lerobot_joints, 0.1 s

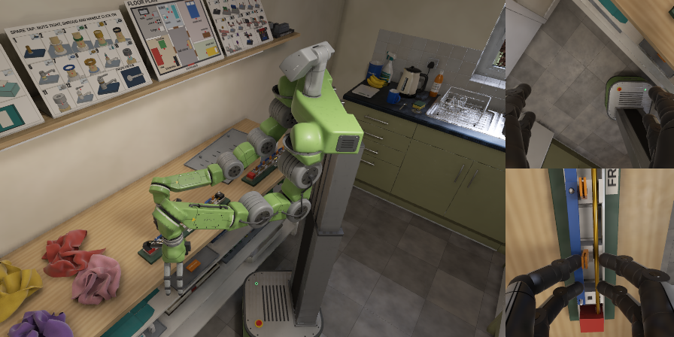R joints -26 41 8 45 142 116 29, 592 57 931, 0 1 -100, -75 66 1, 16, tips 18 -14 144, 18 18 146, -18 16 146, -18 -16 146. L joints 29 2 93 24 75 -165 136, 479 423 1146, 0 0 -100, 0 -100 0, 126, tips 18 74 147, 18 -74 147, -18 -74 147, -18 74 147. Torso joints 818. Base. Camera 311 1092 2068, -6 -80 -60, -100 4 5
{"right_j1.pos": -26.0, "right_j2.pos": 41.5, "right_j3.pos": 7.7, "right_j4.pos": 45.2, "right_j5.pos": 142.3, "right_j6.pos": 115.5, "right_j7.pos": 28.7, "right_grip.pos": 13, "right_thumb_x.pos": 18.3, "right_thumb_y.pos": -14.2, "right_thumb_z.pos": 143.9, "right_index_x.pos": 18.4, "right_index_y.pos": 17.8, "right_index_z.pos": 146.2, "right_middle_x.pos": -18.4, "right_middle_y.pos": 15.8, "right_middle_z.pos": 146.4, "right_ring_x.pos": -18.4, "right_ring_y.pos": -15.6, "right_ring_z.pos": 146.2, "left_j1.pos": 29.4, "left_j2.pos": 1.8, "left_j3.pos": 92.8, "left_j4.pos": 23.7, "left_j5.pos": 75.1, "left_j6.pos": -164.9, "left_j7.pos": 135.8, "left_grip.pos": 100, "left_thumb_x.pos": 18.4, "left_thumb_y.pos": 74.0, "left_thumb_z.pos": 146.6, "left_index_x.pos": 18.4, "left_index_y.pos": -74.1, "left_index_z.pos": 146.5, "left_middle_x.pos": -18.4, "left_middle_y.pos": -74.1, "left_middle_z.pos": 146.5, "left_ring_x.pos": -18.4, "left_ring_y.pos": 74.1, "left_ring_z.pos": 146.5, "t1.pos": 818.4, "forward.pos": 0.0, "left.pos": 0.0, "turn_left.pos": 0.0}

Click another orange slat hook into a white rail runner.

{"right_j1.pos": -25.8, "right_j2.pos": 41.2, "right_j3.pos": 8.3, "right_j4.pos": 45.6, "right_j5.pos": 141.8, "right_j6.pos": 116.3, "right_j7.pos": 28.0, "right_grip.pos": 21, "right_thumb_x.pos": 18.3, "right_thumb_y.pos": -25.8, "right_thumb_z.pos": 147.1, "right_index_x.pos": 18.4, "right_index_y.pos": 17.7, "right_index_z.pos": 146.0, "right_middle_x.pos": -18.4, "right_middle_y.pos": 16.7, "right_middle_z.pos": 146.6, "right_ring_x.pos": -18.4, "right_ring_y.pos": -16.1, "right_ring_z.pos": 146.4, "left_j1.pos": 29.3, "left_j2.pos": 1.9, "left_j3.pos": 92.7, "left_j4.pos": 23.7, "left_j5.pos": 75.0, "left_j6.pos": -164.9, "left_j7.pos": 135.8, "left_grip.pos": 100, "left_thumb_x.pos": 18.4, "left_thumb_y.pos": 74.0, "left_thumb_z.pos": 146.6, "left_index_x.pos": 18.4, "left_index_y.pos": -74.1, "left_index_z.pos": 146.5, "left_middle_x.pos": -18.4, "left_middle_y.pos": -74.1, "left_middle_z.pos": 146.5, "left_ring_x.pos": -18.4, "left_ring_y.pos": 74.1, "left_ring_z.pos": 146.5, "t1.pos": 818.3, "forward.pos": -0.1, "left.pos": -0.1, "turn_left.pos": 0.0}
